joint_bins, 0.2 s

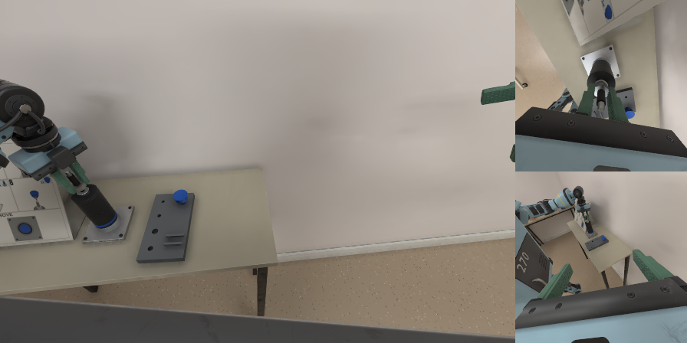R joints 62 87 -34 116 -35 62 -53, 365 -284 434, 24 88 -41, 97 -24 4, 110. L joints 58 65 -42 96 -104 102 91, 432 452 180, -1 -1 -100, 93 -38 0, 23. Torso joints 516. Base. Head 4 46. Camera 94 6 602, 69 5 -72, 7 -100 0

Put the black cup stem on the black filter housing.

128 128 128 128 128 128 128 255 126 128 127 128 127 125 128 0 128 128 128 128 128 128
